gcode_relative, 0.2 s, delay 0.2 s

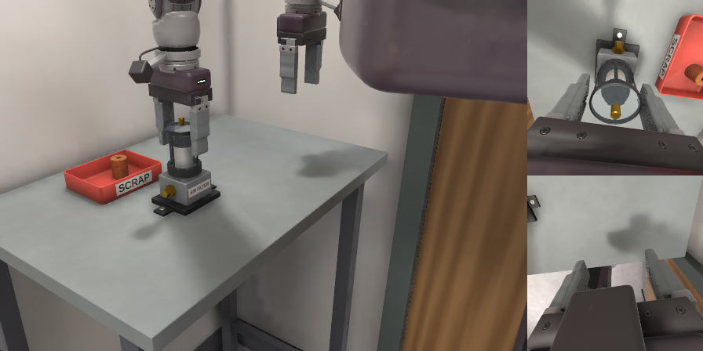R 291 -366 177, 0 0 -100, -24 -97 0, 80. L 439 -169 109, 0 1 -100, 94 -33 0, 67. Base. Camera 81 495 389, 28 -86 -42, -95 -32 1

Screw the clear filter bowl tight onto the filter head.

T2 G91 G1 X0.0 Y0.0 Z0.0 A0.0 B0.0 C24.4 S67.0
